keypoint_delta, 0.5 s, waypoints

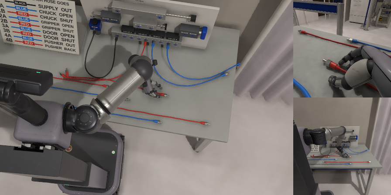R 40 1488 497, 71 69 -14, -14 -5 -99, 20, tips 13 16 104, 12 60 105, 5 36 62, -8 34 55. Base. Camera 2281, -2 95 30, 100 2 0

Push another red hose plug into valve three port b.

R514504503500493460498496495t501514498i502487497m500500498r500500498 B500500500
